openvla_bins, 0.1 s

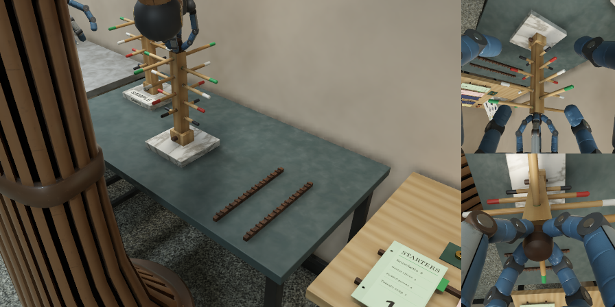R -176 -356 1398, -1 83 56, 100 3 -3, 24, tips 0 -21 176, 21 0 177, 0 23 177, -23 0 177. L -516 -385 1428, 54 73 43, -51 -12 85, 120, tips 0 70 179, 70 0 179, 0 -70 179, -69 0 179. Camera 1657, 1 -83 -56

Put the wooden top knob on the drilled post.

128 128 128 128 149 142 13 128 128 128 128 128 128 128 128 128 128 128 128 128 128 128 128 128 128 156 128 128 128 128 128 128 128 128 128 128 128 128
